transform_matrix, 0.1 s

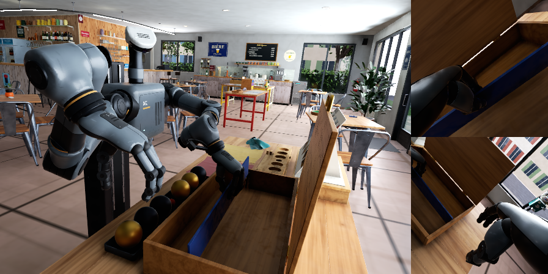R 416 -639 286, 1 0 -100, 98 18 1, 69, tips 16 4 124, 27 89 125, 6 90 124, -16 90 121. L 533 -272 115, 2 -6 -100, -98 18 -3, 0, tips 17 -38 124, 24 -54 126, 6 -54 124, -13 -53 120. Base. Camera 658 -1013 495, -26 93 -26, 96 29 6
right matrix: -0.177 0.984 0.010 0.416 0.984 0.177 0.001 -0.639 0.000 0.010 -1.000 0.286; gripper: 0.069; thumb: 0.016 0.004 0.124; index: 0.027 0.089 0.125; middle: 0.006 0.090 0.124; ring: -0.016 0.090 0.121
left matrix: -0.178 -0.984 0.018 0.533 -0.982 0.177 -0.058 -0.272 0.054 -0.028 -0.998 0.115; gripper: 0.000; thumb: 0.017 -0.038 0.124; index: 0.024 -0.054 0.126; middle: 0.006 -0.054 0.124; ring: -0.013 -0.053 0.120
base: 0.000 0.000 0.000

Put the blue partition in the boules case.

right matrix: -0.177 0.984 0.002 0.419 0.984 0.177 0.002 -0.641 0.002 0.002 -1.000 0.285; thumb: 0.016 0.005 0.124
left matrix: -0.176 -0.984 0.004 0.534 -0.983 0.176 -0.050 -0.270 0.049 -0.013 -0.999 0.090; thumb: 0.023 -0.076 0.104; index: 0.022 -0.030 0.114; middle: 0.006 -0.046 0.120; ring: -0.013 -0.049 0.119
